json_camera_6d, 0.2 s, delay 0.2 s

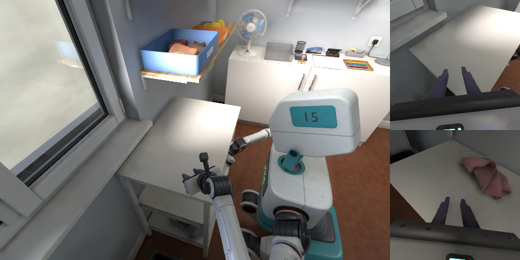R 107 254 1276, -68 66 32, -27 -63 73, 33. L -20 182 792, -34 8 94, 88 -34 34, 40. Base. Camera 1545, -2 -75 -66
{"right": {"position": [0.107, 0.254, 1.276], "rotation": [-0.684, -0.403, -0.608, -0.273, -0.631, 0.726], "gripper": 0.033}, "left": {"position": [-0.020, 0.182, 0.792], "rotation": [-0.345, -0.938, -0.046, 0.876, -0.339, 0.343], "gripper": 0.040}, "base": [0.000, 0.000, 0.000]}

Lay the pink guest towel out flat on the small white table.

{"right": {"position": [0.084, 0.268, 1.261], "rotation": [-0.684, -0.402, -0.608, -0.274, -0.632, 0.725], "gripper": 0.039}, "left": {"position": [-0.020, 0.182, 0.792], "rotation": [-0.345, -0.937, -0.046, 0.876, -0.339, 0.343], "gripper": 0.040}, "base": [0.000, 0.000, 0.000]}
